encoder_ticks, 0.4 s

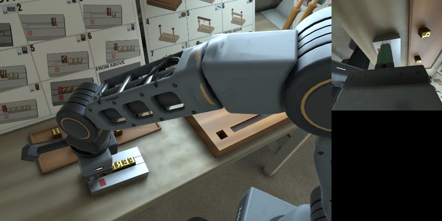R joints -5 28 105 0 47 -44, 506 39 838, 0 0 -100, 75 -66 0, 0. Torso joints 405. Camera 332 273 1389, 14 -63 -76, -91 -39 15
1991,2363,3246,2048,2585,1549,0,405

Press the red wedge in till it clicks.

1992,2361,3244,2049,2587,1548,24,405
